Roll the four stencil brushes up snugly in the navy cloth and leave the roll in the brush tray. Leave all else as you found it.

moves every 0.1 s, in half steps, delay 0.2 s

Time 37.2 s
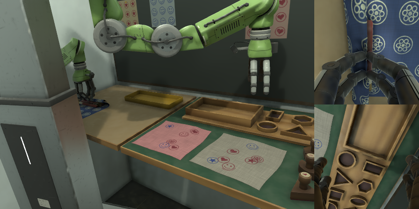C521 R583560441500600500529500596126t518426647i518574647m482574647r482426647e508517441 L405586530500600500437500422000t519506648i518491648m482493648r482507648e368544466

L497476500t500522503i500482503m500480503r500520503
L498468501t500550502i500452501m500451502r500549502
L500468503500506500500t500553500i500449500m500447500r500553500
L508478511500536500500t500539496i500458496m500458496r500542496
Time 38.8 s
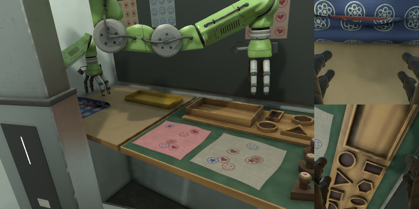C521 R583560441500600500529500596126t518426647i518574647m482574647r482426647e508517441 L417585544499600499422500563116t519566646i518434647m482434647r482565647e377537481

L468492462
L463488455
L462494453
L462500453
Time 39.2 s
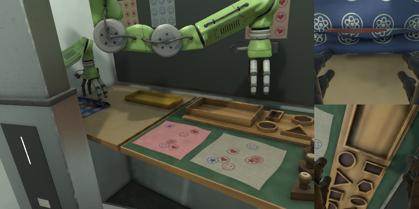C521 R583560441500600500529500596126t518426647i518574647m482574647r482426647e508517441 L411586538499600500422499563116t519566646i518434647m482434647r482565647e372538473

L462504453
Re500502500 L461512456e472482447
L465520458
L469526463
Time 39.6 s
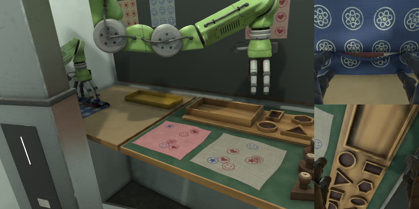C521 R583560441500600500529500596126t518426647i518574647m482574647r482426647e509517441 L404586528500600500422500563116t519566646i518434647m482434647r482565647e366536462

L474528470
L484518484
R497498500
hold
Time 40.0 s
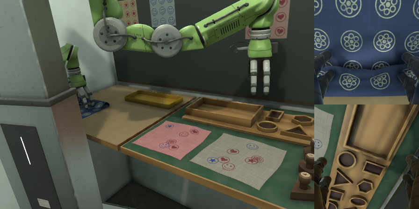C521 R583560441500600500529500596126t518426647i518574647m482574647r482426647e509517441 L399591522499600500422500563116t519566646i518434647m482434647r482565647e362535455

L499500498
hold
hold
hold
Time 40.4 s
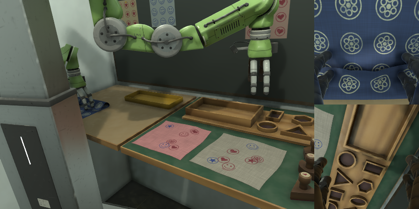C521 R583560441500600500529500596126t518426647i518574647m482574647r482426647e509517441 L399591522499600500422499563116t519566646i518434647m482434647r482565647e362535455

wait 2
L489480491t500498500i500501500m500502500r500499500
L480460480500496500500t500492500i500506500m500507500r500493500
L475458471502476499500t500488500i500511500m500512500r500489500e488492469
L472470468500450500500t500490500i500511500m500512500r500489500e488498467
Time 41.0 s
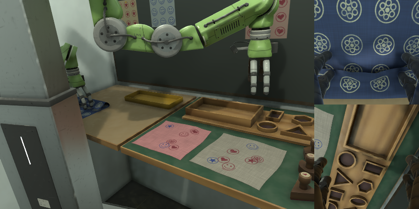C521 R583560441500600500529500596126t518426647i518574647m482574647r482426647e509517441 L397587520499600500421499562111t519563647i518436647m482437647r482564647e361534453

L472484468499426498500t500493500i500511500m500512500r500489500
L474492470499412498500t500496500i500511500m500512500r500489500
L474498470498404501500t500496500i500511500m500512500r500489500
L472498468498402501500t500494500i500511500m500512500r500489500
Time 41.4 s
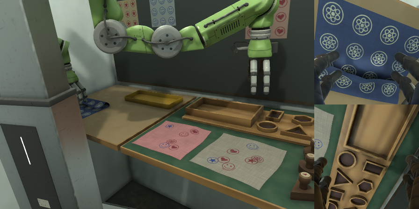C521 R583560441500600500529500596126t518426647i518574647m482574647r482426647e509517441 L392583514500600500402500519086t519552647i518450647m482452647r482550647e359533445

L472498468500402500500t500492500i500511500m500512500r500488500
L474498470500404500500t500491500i500512500m500512500r500488500
L476498470500410500500t500491500i500512500m500512500r500488500
L479498473500420500500t500490500i500512500m500512500r500488500
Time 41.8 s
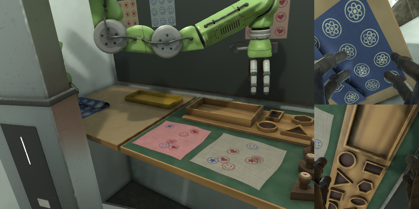C521 R583560441500600500529500596126t518426647i518574647m482574647r482426647e509517441 L387583507500600500413500451064t519544647i518463647m482466647r482536647e357533437

L484498484499448498500t500488500i500512500m500505500r500488500
L491500494t500488500i500506500m500505500r500494500
Lt500488500i500505500m500504500r500496500
Lt500499500i500505499m500505499r500495499
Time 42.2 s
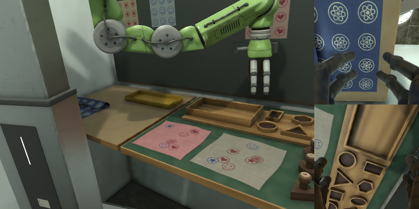C521 R583560441500600500529500596126t518426647i518574647m482574647r482426647e509517441 L384582503501600500438501422038t519530647i518476647m482476647r482523647e358532432

Lt500496499i500511497m500510497r500490497
Lt500496500i500501500m500501500r500499500
Lt500495499i500503499m500503499r500497499
L498502501t500500501i500495501m500496501r500505501
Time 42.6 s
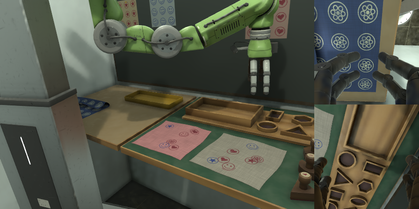C521 R583560441500600500529500596126t518426647i518574647m482574647r482426647e509517441 L384582504501600500437500422024t519523646i518484645m482483645r482516645e358532432

Lt500499501m500497501
L498500501
Lt500499500
hold
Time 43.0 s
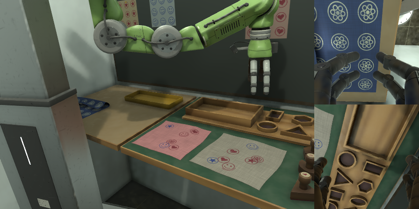C521 R583560441500600500529500596126t518426647i518574647m482574647r482426647e509517441 L384582504500600500437500422026t519521647i518480646m482480646r482520646e358532432

L498510501
L498526501
L497538500
L497542500
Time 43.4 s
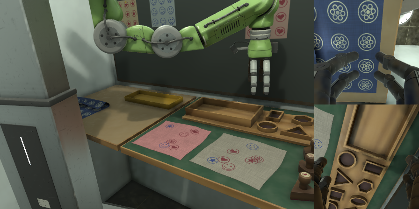C521 R583560441500600500529500596126t518426647i518574647m482574647r482426647e509517441 L384585504500600500437500422026t519521647i518479646m482479647r482521646e358532432

L499538498500500500500
L499532498
L498520501
hold
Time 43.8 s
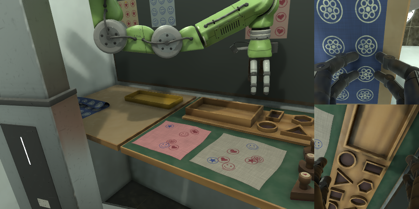C521 R583560441500600500529500596126t518426647i518574647m482574647r482426647e509517441 L384593504500600500437500422026t519521647i518479646m482479647r482521646e357534432

L497502500
hold
hold
L500502503t500496500i500503500m500503500r500497500
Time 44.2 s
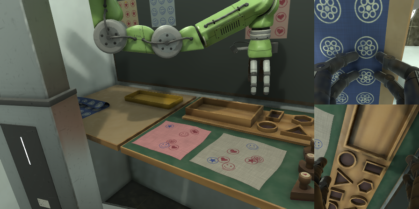C521 R583560441500600500529500596126t518426647i518574647m482574647r482426647e509517441 L384593504500600500437500422026t519521647i518479646m482480646r482521646e357534432

L501502504t500495500i500504500m500504500r500496500
L502502506t500495500i500504500m500504500
L502502506t500495500i500504500m500504500r500496500
L503502505t500495500i500504500m500504500r500496500
L505502507t500495500i500504500m500504500r500496500
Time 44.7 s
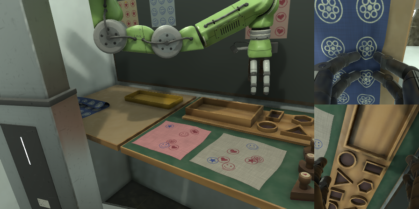C521 R583560441500600500529500596126t518426647i518574647m482574647r482426647e509517441 L384593504500600500437500422017t519516647i518483646m482484646r482518646e357534433

L503502508t500495500i500504500m500504500r500496500
L503502508t500496500i500504500m500504500r500496500
Lt500496500i500504500m500504500r500496500
L501502502t500496500i500504500m500504500r500496500
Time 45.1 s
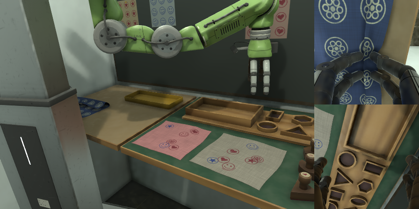C521 R583560441500600500529500596126t518426647i518574647m482574647r482426647e509517441 L385594506500600500437500422006t519510646i518488646m482488646r482513646e357535435

Lt500496501i500504501m500504501r500496501
L500498503t500496501i500504501m500504501r500496501
L504478509t500495500i500505500m500504500r500496500
L513456518t500499499i500507499m500506500r500494500
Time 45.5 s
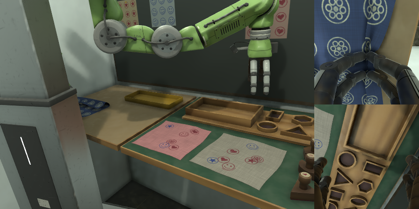C521 R583560441500600500529500596126t518426647i518574647m482574647r482426647e509517441 L386593506500600500437500422000t519506647i518491647m482493647r482509647e357535435

L519436526i500508498m500507499r500493499
L522428531i500503499r500492499
L528430536t500493497i500506497m500507496r500493496
L534438544t500489496i500511495m500512494r500488494
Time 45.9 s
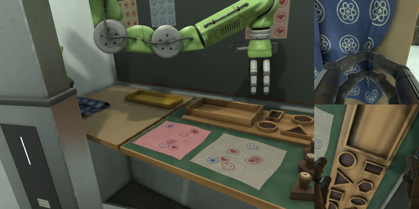C521 R583560441500600500529500596126t518426647i518574647m482574647r482426647e509517441 L389584510500600500437500422000t519508648i518493648m482493649r482508649e358536443

L541448554t500486494i500516492m500517491r500483491
L545458559t500486494m500517491
L550472563
L551484564
